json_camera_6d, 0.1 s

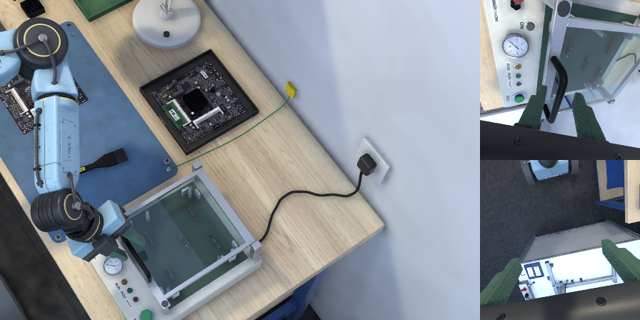R -588 282 956, -6 43 90, 82 -49 29, 110. L -213 169 1476, 49 40 78, 76 -63 -16, 36. Camera 1577, 6 -43 -90
{"right": {"position": [-0.588, 0.282, 0.956], "rotation": [-0.571, -0.755, 0.323, 0.819, -0.493, 0.294], "gripper": 0.110}, "left": {"position": [-0.213, 0.169, 1.476], "rotation": [-0.427, -0.666, 0.611, 0.759, -0.632, -0.157], "gripper": 0.036}}

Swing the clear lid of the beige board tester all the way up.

{"right": {"position": [-0.588, 0.281, 0.956], "rotation": [-0.571, -0.755, 0.323, 0.819, -0.493, 0.295], "gripper": 0.110}, "left": {"position": [-0.211, 0.172, 1.481], "rotation": [-0.426, -0.665, 0.613, 0.759, -0.632, -0.158], "gripper": 0.036}}
